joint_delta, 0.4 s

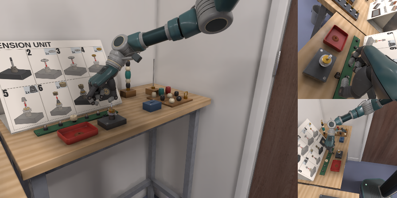R joints 39 41 -55 63 97 -58 -78, 544 -213 905, 0 0 -100, 24 97 0, 23, tips 16 20 107, 17 73 107, 7 44 74, -10 40 66, -21 39 59. Torso joints 914. Base. Camera 26 254 1154, 54 -78 -31, -82 -57 2

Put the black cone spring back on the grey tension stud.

R501498499498499499499509t502490512i498514514m500500500r500500500l500500500 B500500500
